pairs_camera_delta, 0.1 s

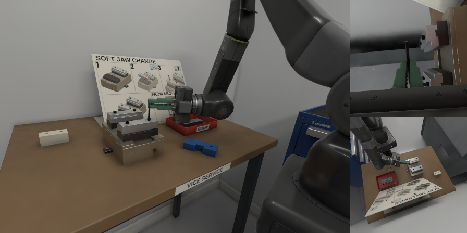R -72 -40 530, -98 -1 -20, -8 95 30, 4. Camera 265, 7 -95 -31

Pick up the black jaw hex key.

position x=+2 y=+1 z=+1 rotation rx=+0.2 ry=+1.7 rz=+0.6 grip=-4
